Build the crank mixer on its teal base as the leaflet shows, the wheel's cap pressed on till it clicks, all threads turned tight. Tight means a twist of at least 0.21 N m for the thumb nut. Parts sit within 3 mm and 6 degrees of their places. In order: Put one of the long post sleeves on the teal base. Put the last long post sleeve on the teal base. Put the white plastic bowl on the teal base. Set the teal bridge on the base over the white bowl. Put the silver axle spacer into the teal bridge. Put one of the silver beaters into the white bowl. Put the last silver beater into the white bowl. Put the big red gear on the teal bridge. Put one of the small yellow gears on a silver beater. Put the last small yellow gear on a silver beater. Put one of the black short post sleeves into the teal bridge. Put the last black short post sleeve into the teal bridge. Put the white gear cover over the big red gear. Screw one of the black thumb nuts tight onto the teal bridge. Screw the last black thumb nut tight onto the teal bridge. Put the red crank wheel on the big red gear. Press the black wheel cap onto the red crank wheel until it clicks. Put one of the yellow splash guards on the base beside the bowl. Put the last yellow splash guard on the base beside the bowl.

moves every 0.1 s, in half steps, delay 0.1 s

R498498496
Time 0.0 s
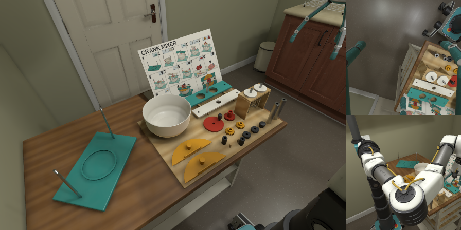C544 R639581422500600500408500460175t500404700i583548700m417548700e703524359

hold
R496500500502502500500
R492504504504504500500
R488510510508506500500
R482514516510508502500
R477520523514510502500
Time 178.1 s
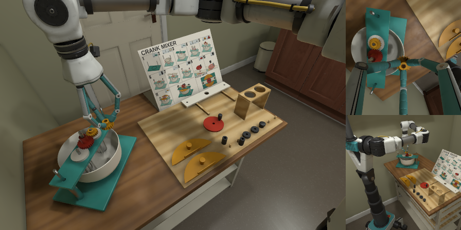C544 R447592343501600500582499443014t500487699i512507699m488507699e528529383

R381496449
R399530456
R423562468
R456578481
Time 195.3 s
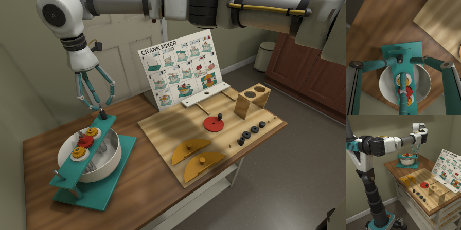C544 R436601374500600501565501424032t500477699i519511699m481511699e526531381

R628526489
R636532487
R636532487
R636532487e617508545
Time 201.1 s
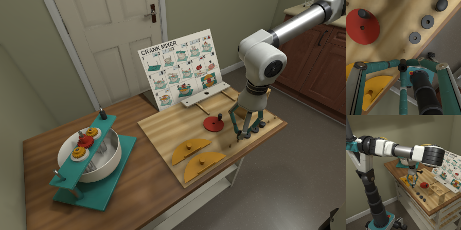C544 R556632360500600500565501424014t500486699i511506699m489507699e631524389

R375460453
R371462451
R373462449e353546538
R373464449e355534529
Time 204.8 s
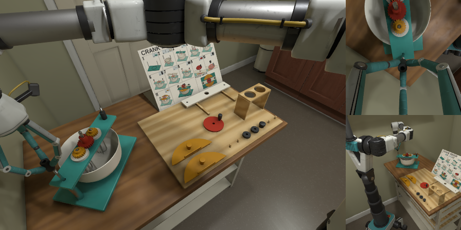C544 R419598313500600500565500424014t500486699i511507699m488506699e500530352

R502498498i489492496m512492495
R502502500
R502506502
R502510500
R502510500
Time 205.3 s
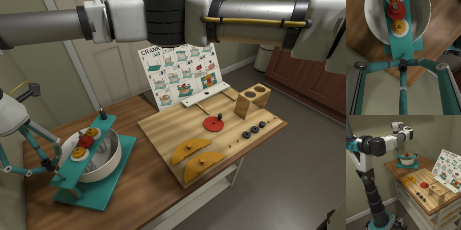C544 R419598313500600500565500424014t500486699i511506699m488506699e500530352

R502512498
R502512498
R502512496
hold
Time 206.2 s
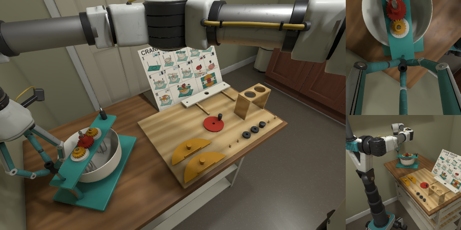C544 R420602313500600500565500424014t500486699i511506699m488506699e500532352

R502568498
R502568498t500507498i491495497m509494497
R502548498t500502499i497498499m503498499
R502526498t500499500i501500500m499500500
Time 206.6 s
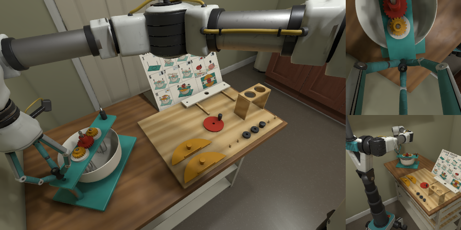C544 R419612313500600500565500424015t500486699i511507699m488507699e500538352

Rt500499500i501500500m499500500
Rt500498500i502501500m499501500
Rt500498500i502501500m498501500
Rt500494500i506503500m494503500
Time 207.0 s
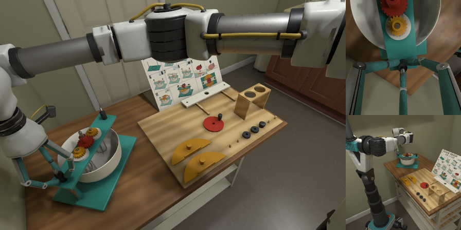C544 R420614313500600500565500424018t500484699i513507699m486508699e500538352

Ri506503500m494503500
Ri505503500
R502494496t500499501
R502472496t500499501m500501500
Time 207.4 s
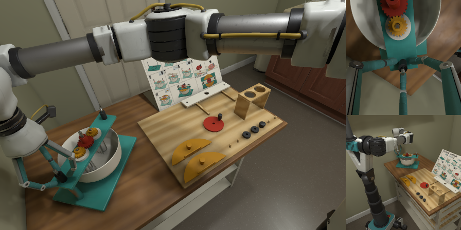C544 R420614314500600500565500424032t500478699i519511699m480511700e500538352

R502444498
R506418502
R514410510t500498500i502501500m498501500
R535428533t500492500i507504500m493504500
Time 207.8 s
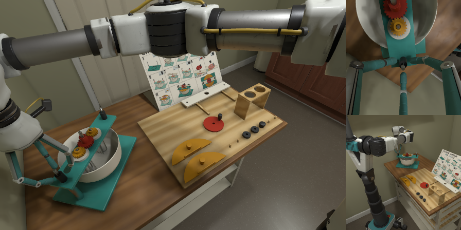C544 R420608314500600500565500424033t500477700i520511699m481512700e501535353

R559456561500502498500t500487500i512507500m488507500
R582478584500504498500t500484500i515509500m485508500
R594490598t500483500i515509500m485509500
R600496602500504500500t500486500i512507500m487507500
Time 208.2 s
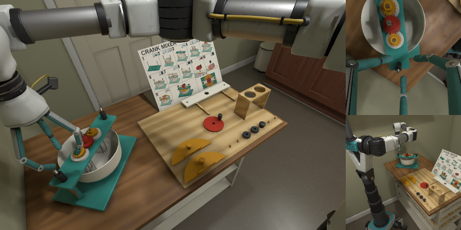C544 R427598322500600500564500423059t500464700i531518699m469518700e507531363

R600500602
R600504602500504498500
R600510602
R600516600500504498500
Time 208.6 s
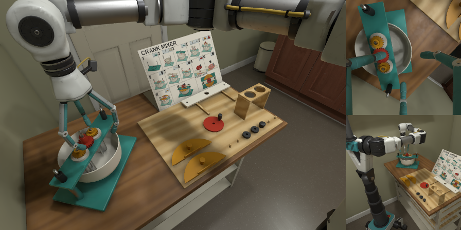C544 R446599342499600500563501422086t500450700i542524699m457525700e528532383

R598522600
R598526600
R596532600500502498500
R598534598500504498500
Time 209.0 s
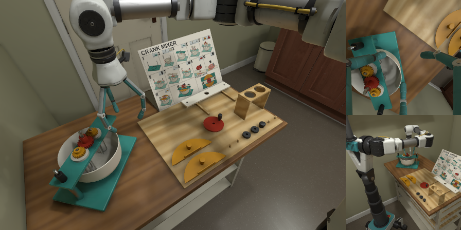C544 R461602356499600500561501421086t500450700i543525699m457525700e543533392

R596536598
R596536598500504498500
R596536600
R596536600502504500500e618494519
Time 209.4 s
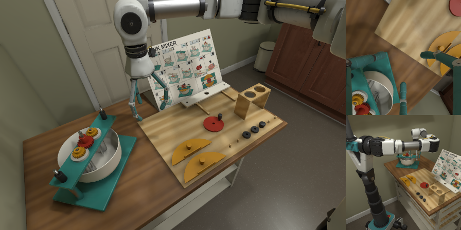C544 R479609375500600500560500420086t500450700i543525699m457525700e568536399

R598536600
R598536598502504500500
R596536598
R596536600500504498500
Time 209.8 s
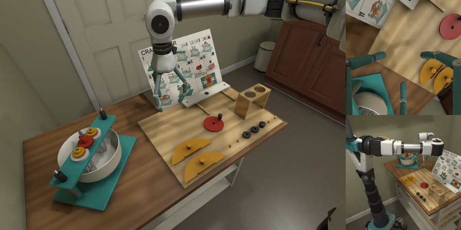C544 R494615390500600500558500419086t500450700i543525699m457525700e582534401

R594536600
R596536600500504500500
R596534598
R596534600
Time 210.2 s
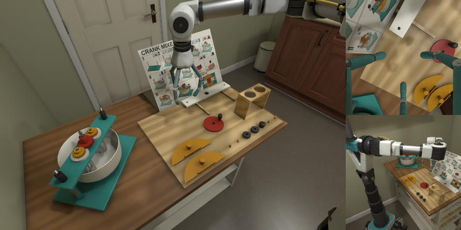C544 R510621407500600500557500418086t500450700i543525699m457525700e597534400

R598534600502504500500
R598536600
R596538598502504500500
R590546592
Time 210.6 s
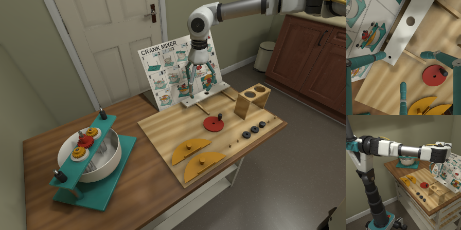C544 R526628424500600500555500417086t500450700i543525699m457525700e609532398

R578556580500504500500
R557564557
R533562531
R512544510
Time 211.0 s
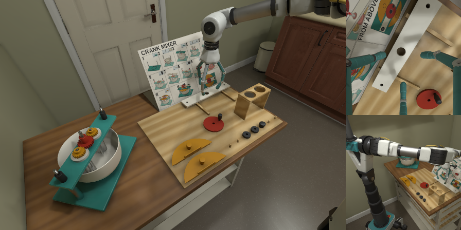C544 R540637438500600499554499416086t500450700i543525699m457525700e613532396

R504520500
hold
hold
hold
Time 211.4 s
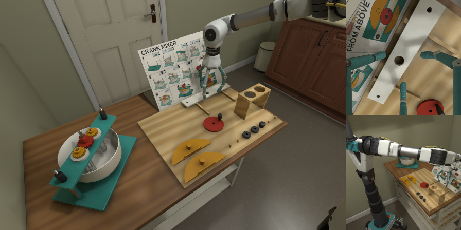C544 R542643440500600500554500416086t500450700i543525699m457525700e612534397

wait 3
R500496498
hold
hold
R500496496
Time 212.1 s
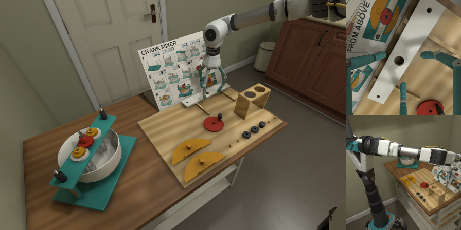C544 R541643440500600500553500416086t500450700i543525699m457525700e612534397

hold
R500496496
hold
R500502496
R500510496
R500520496502498500500
R500526498
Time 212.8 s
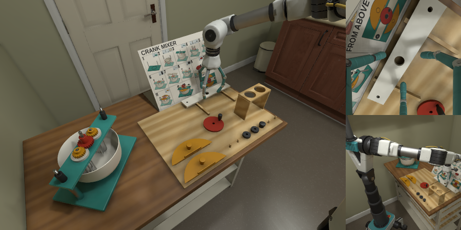C544 R541644440500600500554500416086t500450700i543525699m457525700e611534397

R500524496t500505500i495497500m505497500
R502516496t500511500i490494500m510495500
R502506496t500512500i490494500m510494500
Rt500512500i490494500m511494500
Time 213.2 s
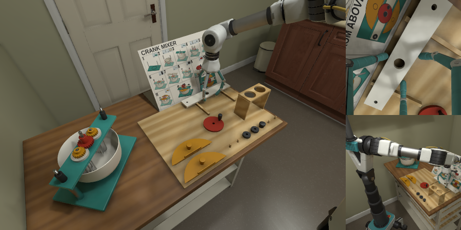C544 R541648440500600500554500416069t500458700i535521700m465521700e610535397

Rt500503499i497498499m503498499
Rt500508498i491493498m508494498
Rt500514496i486489496m513490496
Rt500514497m512490497
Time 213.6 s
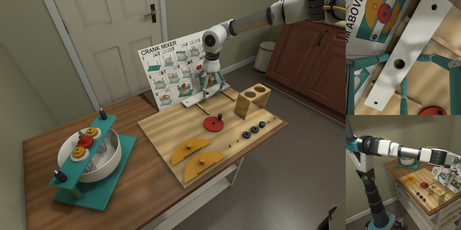C544 R541648440500600501554500416064t500459699i531520699m468520699e610535397

Rt500518497i487487497m512488497
Ri491487498m508488498
Rt500517498i492487498m508487498
hold
Ri493486497m507487497
hold
R500492496t500518497i494486497m506487498
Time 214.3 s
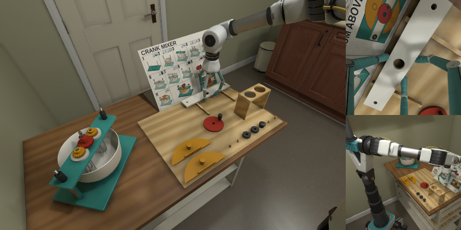C544 R541648440500600501554500416059t500459699i527518699m472518698e610535397

R500470496
R500442496i494486498m505487498
R502406496
R502378496i495486498m504487498
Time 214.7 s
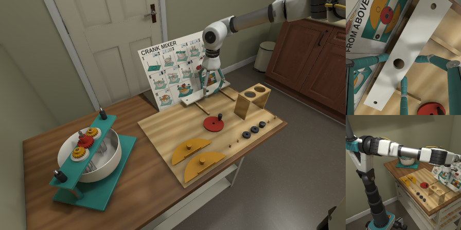C544 R541643440500600501554500416059t500458699i528518699m472518699e611534397

R502360496
R500356496498500500500
R500356496
R496360492
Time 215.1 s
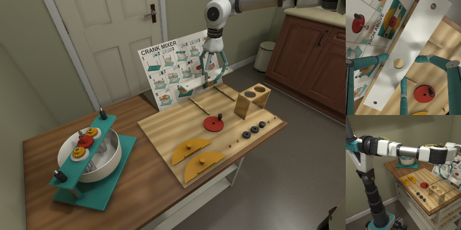C544 R541621440500600501554501416059t500458699i528518699m472518699e617529395

R481378478500496500500
R463404461500492500500
R436440438500486498500
R412466420500482498500
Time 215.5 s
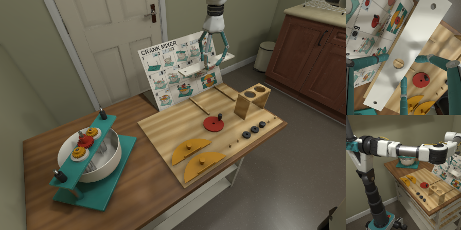C544 R536601435500600500557501418059t500458699i528518699m472518699e617526395

R398486408500480498500
R394492405500478500500e430508520
R396492402500478500500e424504518
R396492402500478502500
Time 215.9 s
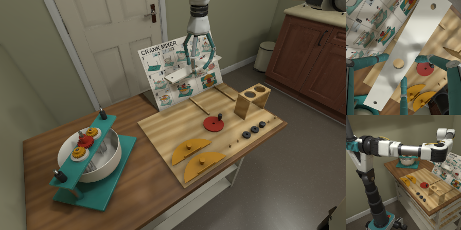C544 R519600420500600500567500426059t500458699i528518699m472518699e605528399

R396492402500478500500
R396494402498478500500
R396492402498478500500
R396492402500480502500
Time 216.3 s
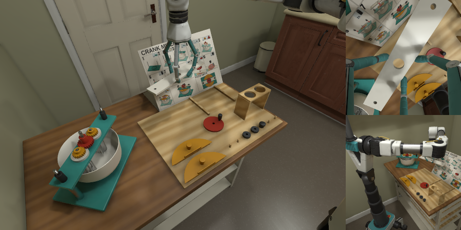C544 R501599405500600500576500435059t500458699i528518699m472518699e589530401

R396492402500480502500
R396494402500478502500e396504492
R396494402500478500500e392504487
R396494402500478500500
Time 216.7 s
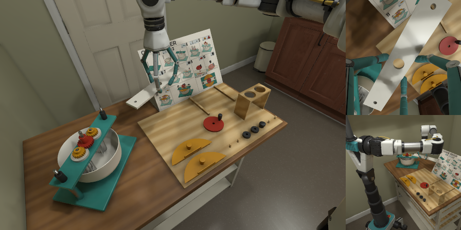C544 R483599390500600500583500444059t500458699i528518699m472518699e571532400

R398492402500478500500
R398492402500478502500
R398492402500478502500
R396492402500478502500
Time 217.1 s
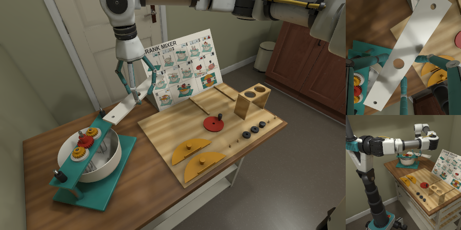C544 R467598376500600500589500454059t500458699i528518699m472518699e556532397

R396494402500478502500
R396494404502480502500
R396494404502478502500
R398492404502480502500
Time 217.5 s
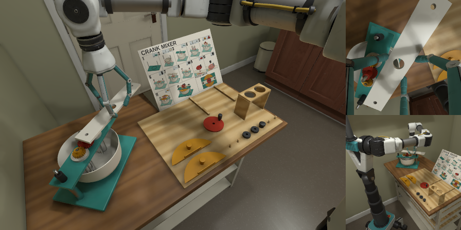C544 R449598361500600500594500465059t500458699i528518699m472518699e536533388

R402492406500480502500
R410496414500482502500
R434510436500486502500
R459522459500490502500
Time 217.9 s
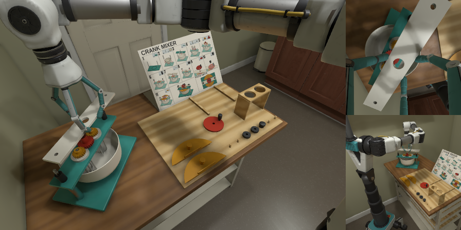C544 R433597346500600500597500476059t500458699i528518699m472518699e519532375

R482520480
hold
R500502496
hold
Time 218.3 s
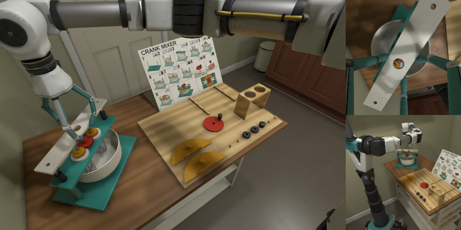C544 R429600343500600500598500479059t500458699i528518699m472518699e514533371

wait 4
R502496498
hold
hold
R502500496502500500500
R504504496
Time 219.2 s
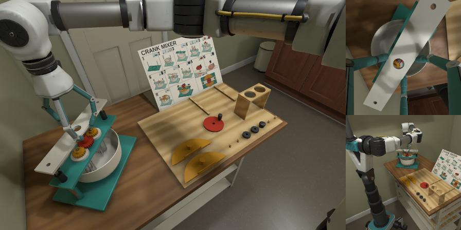C544 R429601343500600500598500479059t500458699i528518699m472518699e514533371

R504508496
R504510498502502500500
R502512498
R502512498
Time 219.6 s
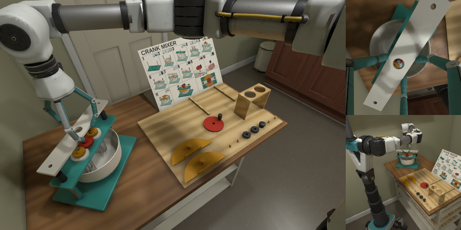C544 R429603343500600501598500479059t500458699i528518699m472518699e514534371

R500512496502500500500
R502512498
R502512498
R502512498
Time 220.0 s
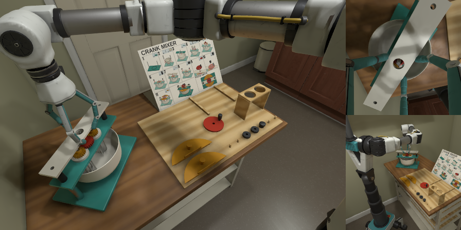C544 R429605343500600502598500479059t500458699i528518699m472518699e514535370

R502512498i495486497m503487498
R502512496
R502512496
R502512496
